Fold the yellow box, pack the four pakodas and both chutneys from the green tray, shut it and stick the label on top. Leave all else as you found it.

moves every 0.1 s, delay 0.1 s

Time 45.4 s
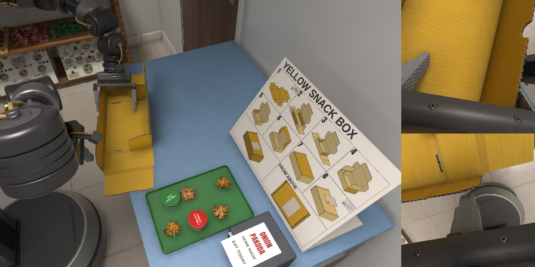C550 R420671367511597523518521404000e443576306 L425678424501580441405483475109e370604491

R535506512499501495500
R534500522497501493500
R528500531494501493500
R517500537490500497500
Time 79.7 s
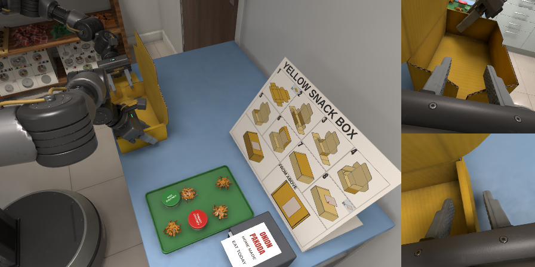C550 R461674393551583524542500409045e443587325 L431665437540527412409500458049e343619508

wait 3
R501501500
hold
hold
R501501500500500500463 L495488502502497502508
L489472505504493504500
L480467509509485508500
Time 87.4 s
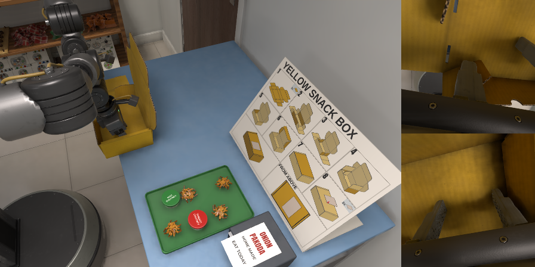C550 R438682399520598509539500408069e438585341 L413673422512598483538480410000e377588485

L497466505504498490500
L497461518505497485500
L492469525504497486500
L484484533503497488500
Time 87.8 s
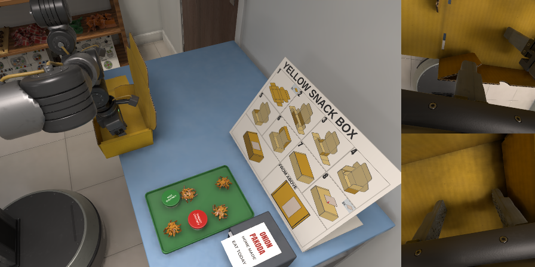C550 R438682399520598509539500408069e438586341 L410661425524596488538479410000e373579489

L478496540502497490500
L472503545501498492500
L473503543501498493500e458505537
L482502528501499495500
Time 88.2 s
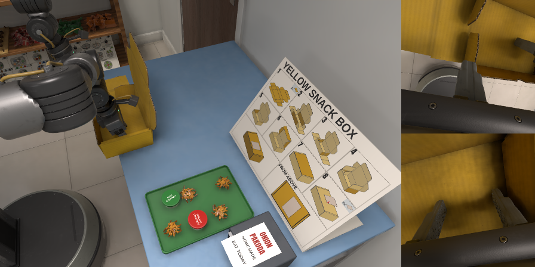C550 R438682399520598509539500408069e438585341 L402659438537593491538477410000e362580500

L493501511
hold
hold
hold
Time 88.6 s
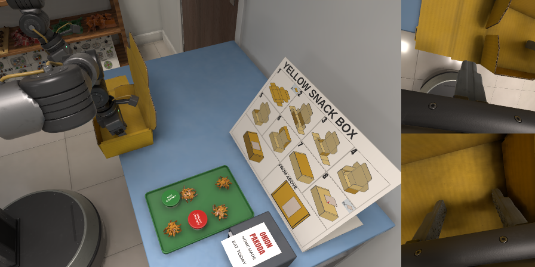C550 R438682399520598509539500408069e438586341 L397659445541591493538476411000e354580507

L501500501
L499502502499500500540
L489514510497499497540
L477528519493499494540
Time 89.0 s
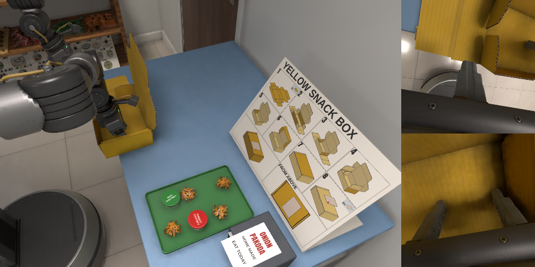C550 R438682399520598509539500408069e438586341 L397659445541591492538476411000e354581507

L469537525491498491540
L469538525491498490536
L472538521491498490500
L480538518491497489500
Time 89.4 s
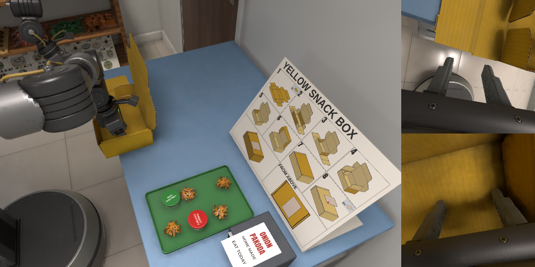C550 R438682399520598509539500408069e438586341 L385674453551584483536461415057e318604521

L492540513491495487500
L503542509491494485500e452534494
L511540506490494484500
L516535506490494485500
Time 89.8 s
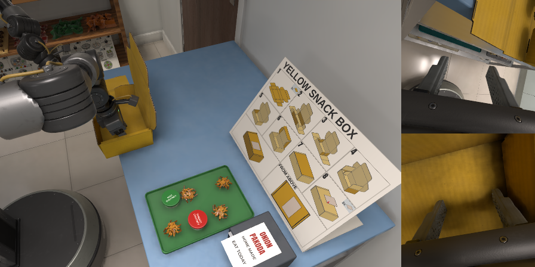C550 R438682399520598509539500408069e438585341 L383689457565572478533446423058e298617520

L525522508490495487500
L533504509491496490500
L526481506493498494500
L514464502
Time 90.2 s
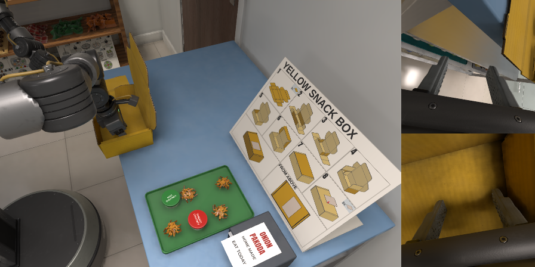C550 R438682399520598509539500408069e438585341 L390696460576559474529433431058e298624517

L505455499
L506454498
L515456494500501501500
L525460491500502502500e524481505
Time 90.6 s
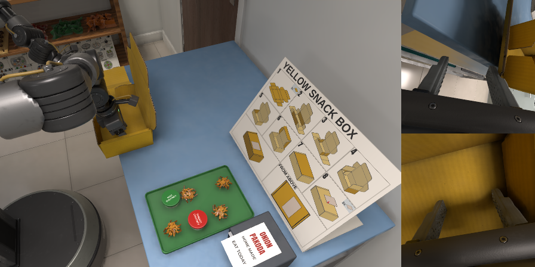C550 R438682399520597509538500408069e438585342 L394681460578557473528430434058e297617520

L533467488501502503500e538484503
L537472487503502504500
R499508498 L540477486505501505500
L542479485507501505500
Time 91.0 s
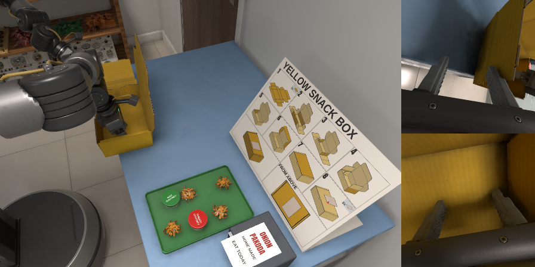C550 R438681399521597509538500408069e438585342 L404668457575560472528433432058e309610521

L542484484508501505500
L540488483510501506500
L532495478509500505500
L523501475508500504500
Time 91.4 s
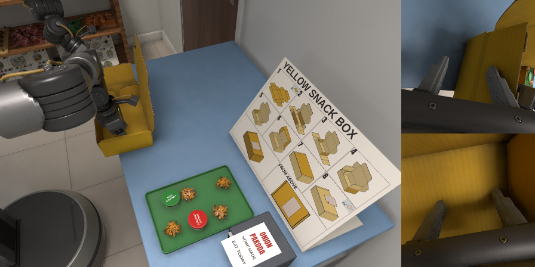C550 R438682399521597509538500408069e438586342 L420661451571567477531442425058e332605517

L512505481
hold
hold
hold
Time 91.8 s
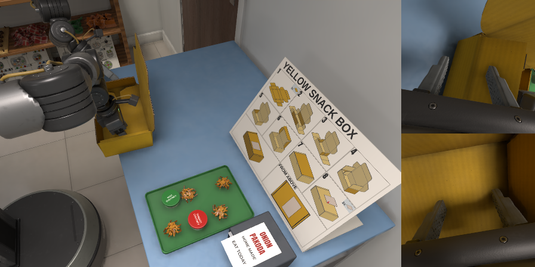C550 R438682399521597509538500408069e438586342 L425661444568571482533448421057e346602511

L511504491502504501500
L520508482504507501500e523500486
L523512477507507503500e535497477
L518516479511504504500e539495473
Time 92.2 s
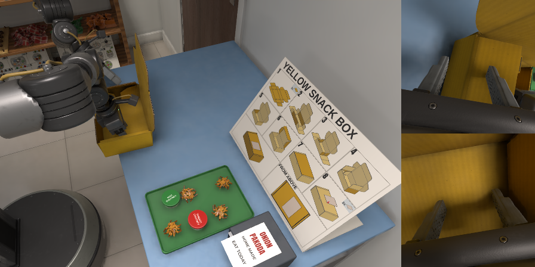C550 R438682399521597509538500408069e438586342 L429662442567572481530450418057e350602509

L510517487515501505500
L503519497518500506500
L500518505520500506500
L498520509521500507500
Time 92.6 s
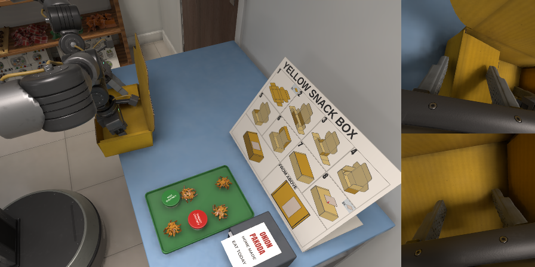C550 R438682399521597509538500408069e438586342 L433667436562578492529467410058e364600498

L497520511521500507500
L497518512520500507500e528489465
L498512509513500505500e518490475
L499505505506499502500e509493487
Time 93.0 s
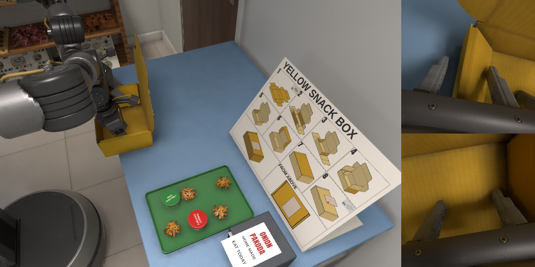C550 R438682399521597509538500408069e438585342 L432675440554583515530497405058e377595484

Le503497496
hold
hold
hold
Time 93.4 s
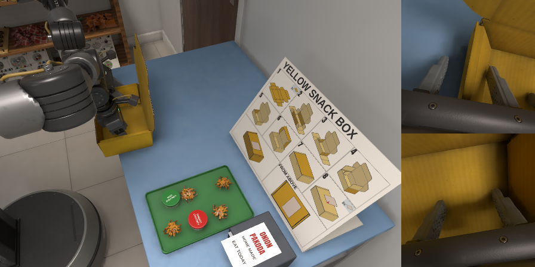C550 R438682399521597509538500408069e438586342 L431675441554583517531500405058e378594483

L501501500500500501460
L500502499500500500460
L500502500500500500460
L500502500501500500460
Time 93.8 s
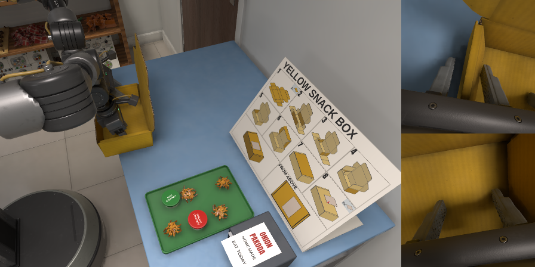C550 R438682399520597509538500408069e438586342 L431675440554583517531499405032e378594483

L500501502
L501501503e502494498
L502501500500500501500e502494497
L502501499e502496498
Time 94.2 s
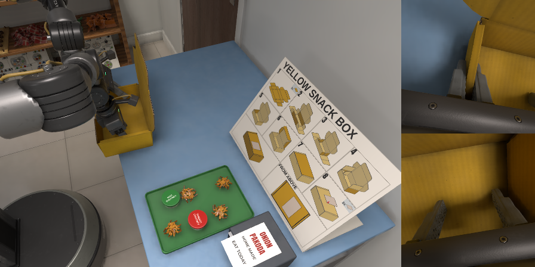C550 R438682399521597509539500408069e438586342 L431675441554582518531500405008e378594482

hold
hold
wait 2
L502502499500500501509
L502504499
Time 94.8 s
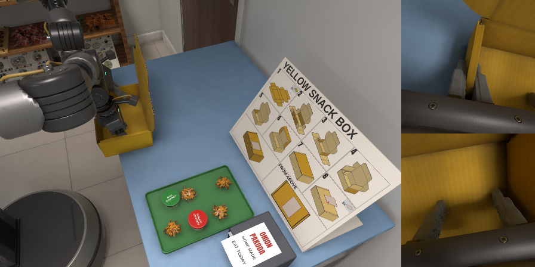C550 R438682399520597509539500408069e438586342 L431675441554582518531500405008e379593482

L502507499
L502509498499500500509
L502511497
L502512497
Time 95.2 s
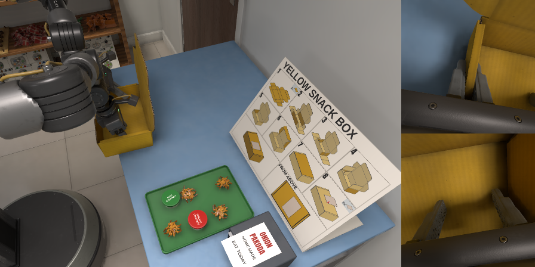C550 R438682399521597509539500408069e438586342 L431676440553583518531500405009e379593482

L502511497500500500509
hold
hold
L503508496500500498535
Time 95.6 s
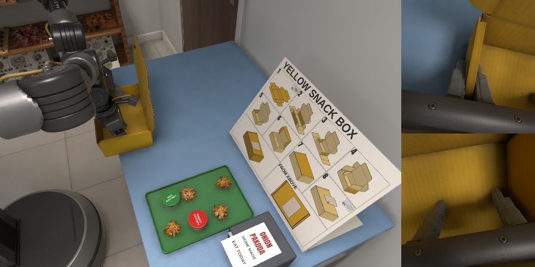C550 R438682399521597509539500408069e438586342 L431677440552584517531501405010e379594482

L504509495
L504508494
L505508493
L505508493
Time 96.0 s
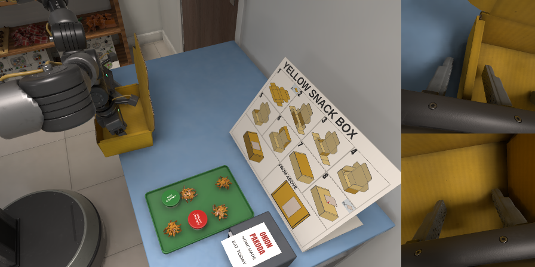C550 R438682399521597509539500408069e438586341 L431677440551584516530500405045e378594482

L505507494
L504503497
L503498500
L502494503
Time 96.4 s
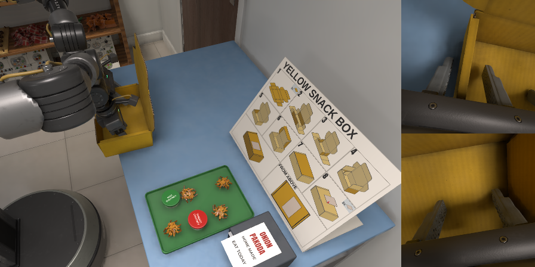C550 R438682399521597509539500408069e438586341 L431677438551585515529499404045e379594481

L501492504
L500493504
hold
hold
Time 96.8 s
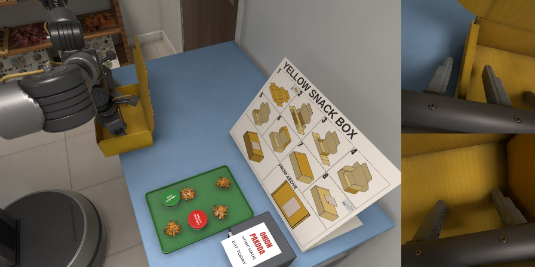C550 R438682399520598509539500408069e438586342 L431675439553583517531500405045e379593481

L502501500
hold
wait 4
L502501500
hold
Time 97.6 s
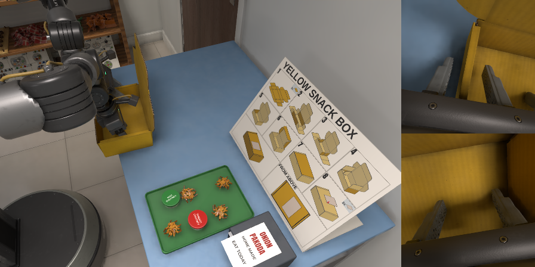C550 R438682399520598509539500408069e438586342 L432674440553583518531500405045e379592482

hold
L501501500
hold
R499504499 L501501500500500500462
R499498498 L501501501
R499491499 L500501501
R500485499 L499501501
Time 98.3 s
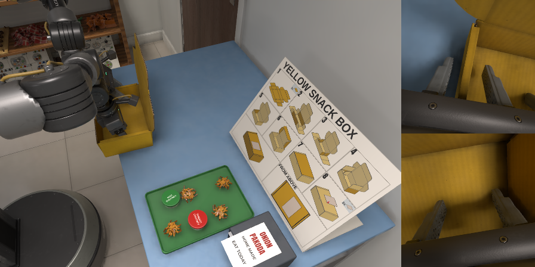C550 R438681399520598509539500408069e438585341 L432675440553583517531500405044e379593481

R500482500
R500483500 L499501501
R505487504500498500500 L501500505500498500500
R514493512500494500500 L505500512500494500500
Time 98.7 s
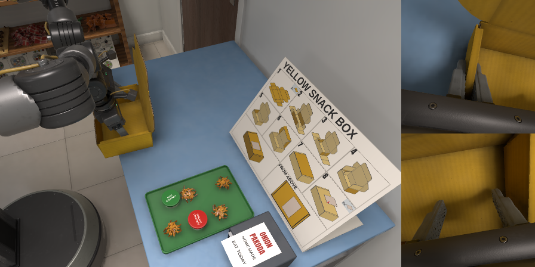C550 R438675399520598509539500408069e438581340 L432675440553583517531500405009e379593482

R517497514500493500500 L506500514500493500500
R510500509 L504501508500495500500
R503500502500498500500
L500500499
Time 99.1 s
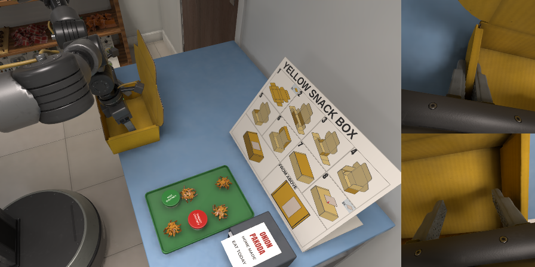C550 R443673403519598510545500411069e438580342 L433675444552583521538500407009e379593482

hold
hold
hold
L499500500
hold
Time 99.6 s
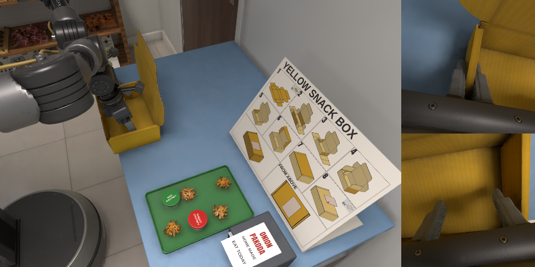C550 R442673403519598510546500411069e438580342 L433675444552583521538500408009e379593482

L499500500
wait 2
R500500501 L499500501 B504500496
B515500486
B527499476
R504503499 L504502499 B532499473
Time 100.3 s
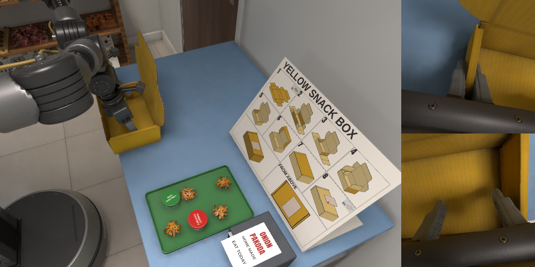C550 R444673402520598510544500410069e439580341 L435674443553582521537500407009e382593482

B523500481
R499500500 L499499500
hold
hold
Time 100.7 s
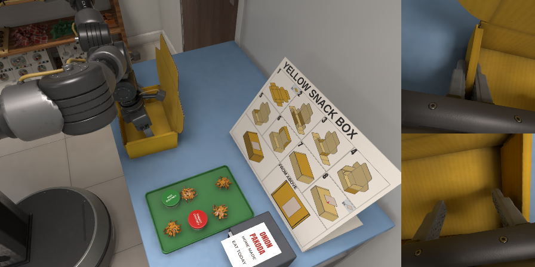C550 R458675397519598509539501408069e447580336 L452675439553583518532500405009e398592481

hold
hold
hold
L501501500
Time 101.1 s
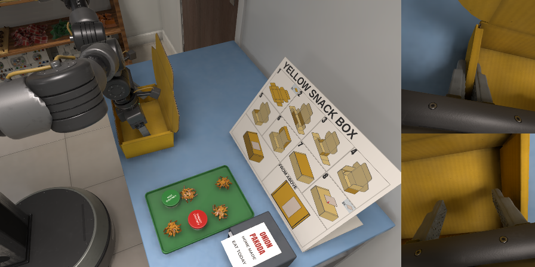C550 R455673397520598509539500408069e446580337 L449674439553583518532500405009e398592481

hold
hold
hold
hold
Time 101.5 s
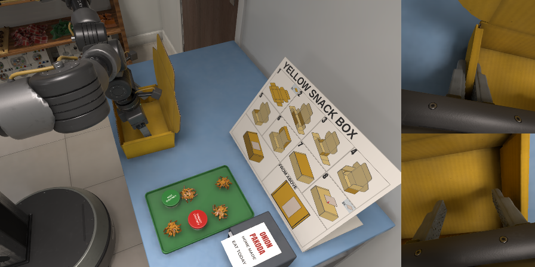C550 R455673397520598509539500408069e446580337 L449675439553583518532500405009e398593481

R497479499500500500495 L500500500500500500536
R494459497
R497454491500501499500
R504466481501501498500 L499496500
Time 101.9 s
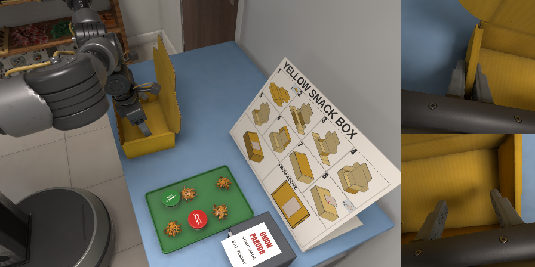C550 R455666397520598509539500408064e446575335 L449675439553583518532500405017e398592481

R513483468501502497500 L496478498e503471495
R520496456502503496500 L493458498e502441491
R523503451502503495500 L490452500496498502500e495431496
R524503451502503494500 L488459505491495506500e484447513
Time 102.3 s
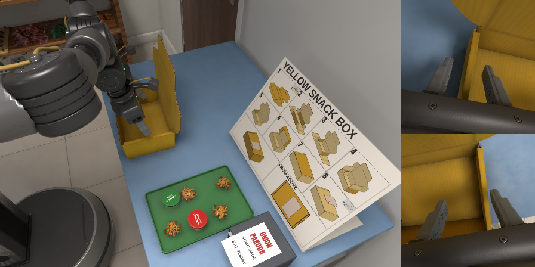C550 R459658386524597510537500407064e448569323 L448667439554583517531500405045e398582479

R523503453502503494500 L488472509484492510500e477472528
R524504452501503495500 L490480512479491513500
R524506450501502496500 L491485513476490514500
R522506449501501497500e493506449 L492485512476489514500
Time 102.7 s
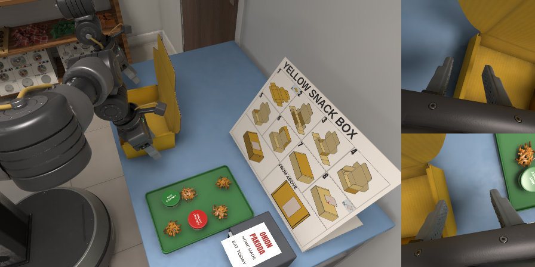C550 R469659367531594511533500406064e449571303 L443654441543590506541487410045e390568488

R519507446e490506449 L491485513476489514500
R517508449e489508454 L491484513476489514500
R514517459e491513464 L492484514475489514500
R511524472 L493484513476489514500
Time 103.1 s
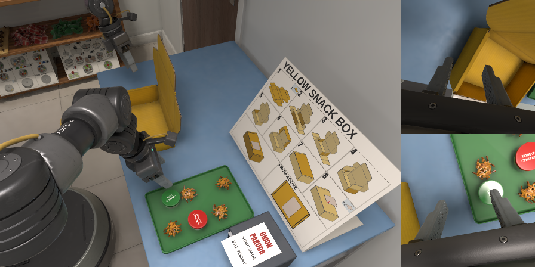C550 R477662347534593512532500405064e446573283 L440648446527594481557468424045e379570502

R506520485 L494484513476489514500
R503509495 L496483512476489514500
L498483509476490514500
L501483507475489514500
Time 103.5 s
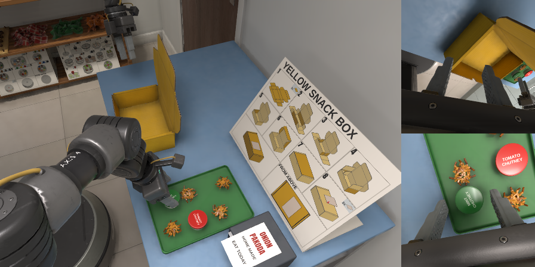C550 R480669339534593512532500405064e444578277 L438642451515587454574459447045e370574509

L506484505476489514500
L510484504476489513500
L513484502476489513500
L516483501476488513500
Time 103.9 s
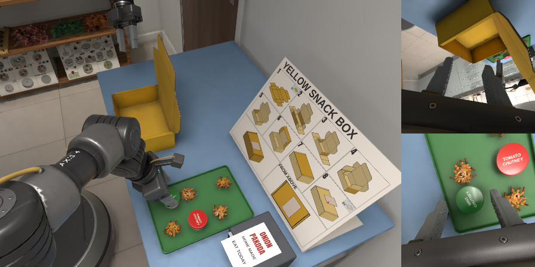C550 R480668339534593512532500405064e444578277 L440635453509570429588460473045e369580512

L518483501476488513500
L520483500476488513500
L521483500476488513500
L522483500476488513500
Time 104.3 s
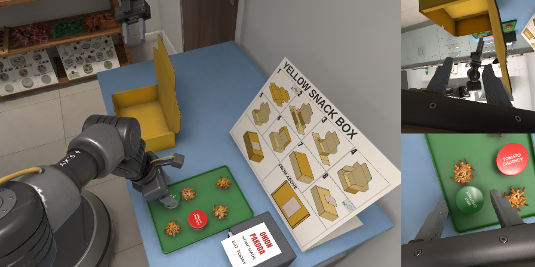C550 R480668339534593512532500405064e444578277 L446628454512545412596472499045e370589511

L522483501476488513500
L522483501476488513500
L523482502476488513500
L522483502477488512500
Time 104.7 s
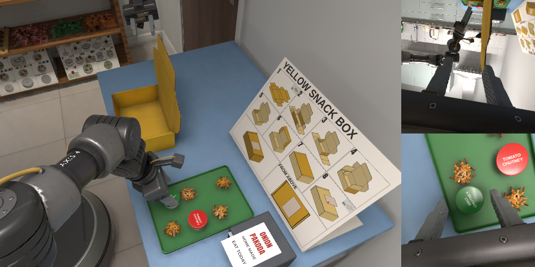C550 R480668339534593512532500405064e444578277 L455622455522518404598493521045e372601509

L514489502485492508500
L506495501493496503500
hold
hold
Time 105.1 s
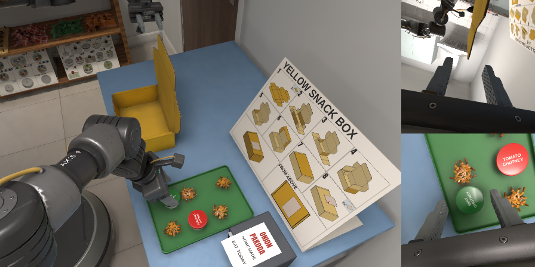C550 R480668339534593512532500405064e444578277 L461617456531500405595509531045e372611507

hold
R500513500500501500500
R500525500
R500530500
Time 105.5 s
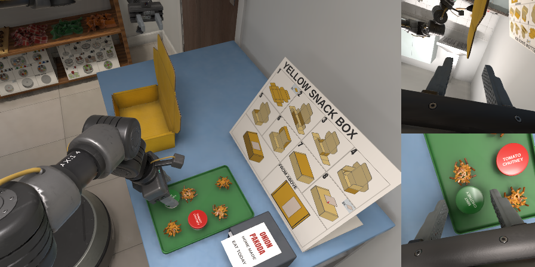C550 R480670339534593512532500405064e444579277 L461617456532500405594509531045e372611507

R500524500
R500514501
R500505500
hold
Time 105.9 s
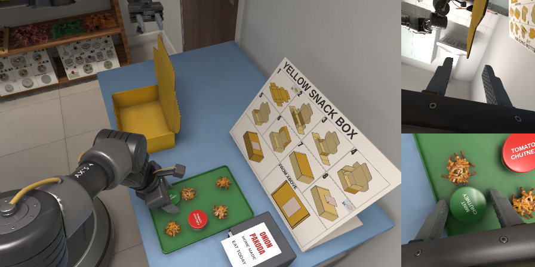C550 R480679339534593512532500405064e445585278 L461617455532500405594509531045e372611507

R499500500
hold
R500500500500500500497
hold
hold
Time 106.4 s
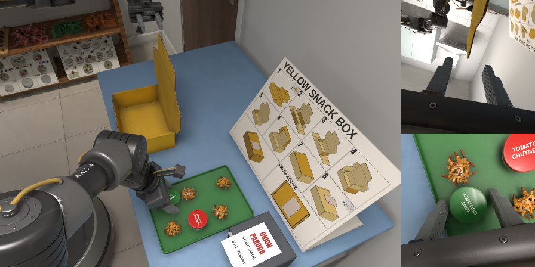C550 R480680339534593512532500405061e445586278 L461617455532500405594509531045e372611507

R500500500500500500497
hold
R500500500500500500497
hold
